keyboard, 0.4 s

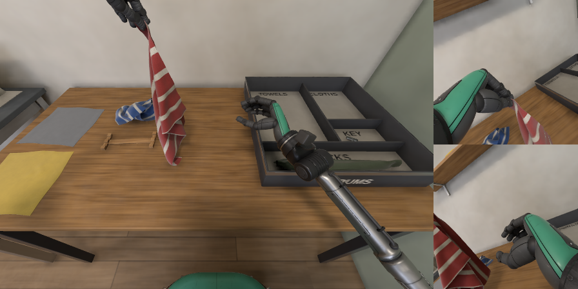R 75 301 397, -87 20 44, 33 -43 84, 31, tips 15 24 124, 21 69 125, 4 69 125, -13 70 122, -28 72 109. L -161 97 446, 38 85 36, -21 45 -87, 0, tips 15 -40 126, 23 -50 125, 4 -50 127, -13 -46 122, -28 -49 109. Base. Head 0 43. Camera 535, 0 74 67, 100 0 0

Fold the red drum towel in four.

R> a7 f3 w3 k2 q3 j5 L> d7 r2 w2 e10
